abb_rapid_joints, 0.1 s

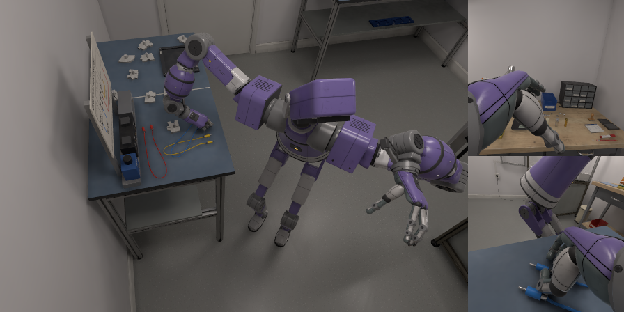R joints 46 123 -78 112 -39 68 53, 69 -456 3, -41 -4 -91, -8 100 0, 11, tips 17 29 106, 17 65 108, 7 43 74, -10 40 66. L joints 49 99 39 133 70 -89 101, 416 342 453, 77 -17 -62, -50 -76 -41, 96, tips 15 12 123, 21 -106 124, 4 -106 125, -13 -107 122. Torso joints 370. Base. Camera 899 147 1172, -52 -27 -81, -51 86 4
T_ROB_R: MoveAbsJ [45.8,122.7,-78.3,111.5,-38.9,67.7,53.2], vmax, fine, tool0;
T_ROB_R: g_MoveTo 10.6;
T_ROB_R: Set_thumb [17.1,28.6,106.1];
T_ROB_R: Set_index [17.4,65.0,108.0];
T_ROB_R: Set_middle [6.5,43.4,74.3];
T_ROB_R: Set_ring [-10.0,40.2,66.0];
T_ROB_L: MoveAbsJ [49.5,98.6,39.3,132.8,69.6,-89.0,101.0], vmax, fine, tool0;
T_ROB_L: g_MoveTo 96.0;
T_ROB_L: Set_thumb [15.0,12.0,123.1];
T_ROB_L: Set_index [21.1,-105.6,124.2];
T_ROB_L: Set_middle [4.0,-106.2,125.3];
T_ROB_L: Set_ring [-12.6,-106.9,121.5];
Set_torso [369.7];
Set_base [0.0,0.0,0.0];

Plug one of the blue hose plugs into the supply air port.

T_ROB_R: MoveAbsJ [45.7,122.1,-78.3,111.6,-39.1,67.2,53.5], vmax, fine, tool0;
T_ROB_R: g_MoveTo 10.7;
T_ROB_R: Set_thumb [17.1,28.5,106.2];
T_ROB_R: Set_index [17.2,65.1,108.0];
T_ROB_R: Set_middle [5.7,43.4,73.9];
T_ROB_R: Set_ring [-9.9,40.1,65.5];
T_ROB_L: MoveAbsJ [49.5,98.7,39.3,132.7,69.6,-89.0,101.0], vmax, fine, tool0;
Set_base [-0.1,-0.2,0.0];
